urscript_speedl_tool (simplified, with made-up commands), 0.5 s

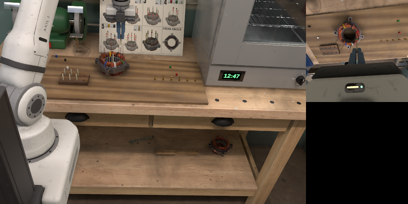R -90 564 1113, 0 100 0, 100 0 3, 4. Base. Camera 767, 5 63 78, 100 -7 0

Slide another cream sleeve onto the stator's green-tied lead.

speedl(in_tool([-0.003, 0.001, 0.017, 0.00, 0.00, 0.00]), a=5)
rq_move(255)
set_base([0.000, 0.000, 0.000])
